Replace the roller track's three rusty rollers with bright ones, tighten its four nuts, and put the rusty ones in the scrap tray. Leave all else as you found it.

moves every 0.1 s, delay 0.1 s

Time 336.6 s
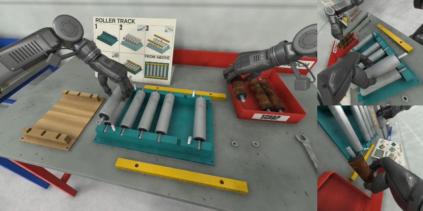C545 R574583364508587549401500516033t515522624i524570626m506570625r490543556l478541551e616558268 L467583346499600500402499521033t514480624i524433626m507432625r490458556l478458551e395548296

R526502514 L547497493e525496517
R525501514 L546496494
R525500514500499500500 L547496493
R524501512 L546496492e530496515
R518506507 L546497492t505468490
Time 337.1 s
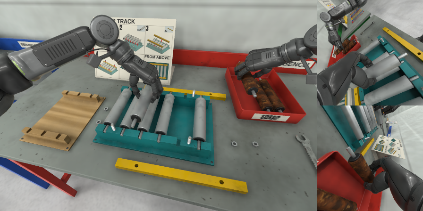C545 R587585372507587549401499514033t515522624i524570626m506570625r490543556l478541551e610557274 L491583343499600500402499521033t514480624i524433626m507432625r490458556l478458551e408546305

R512510501 L546498491e533495513
R508515498 L546499491
R509515499t501532489i498484495 L545498492
R508516499 L531504494
R506514498 L514511497e511504504
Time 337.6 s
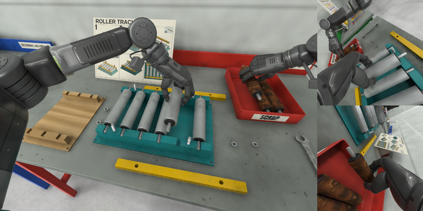C545 R594592375506587549401499514033t515522624i524570626m506570625r490543556l478541551e607559276 L513583340499600500402499521033t514480624i524433626m507432625r490458556l478458551e425544312

R503508498e498502502 L502515499
L500515499
L501514499
L501515498
L501509498m499514495
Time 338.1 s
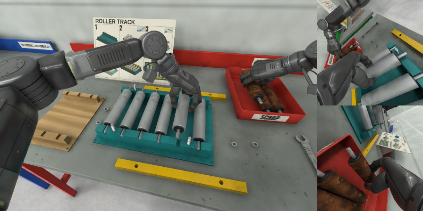C545 R596597375507587549401500514033t514522624i524570625m506571625r490543556l478541551e607560276 L520591339499600500402499521033t515480624i524433626m507432625r490458556l478458551e428547313

hold
hold
hold
hold
hold
R497496497 L497497500
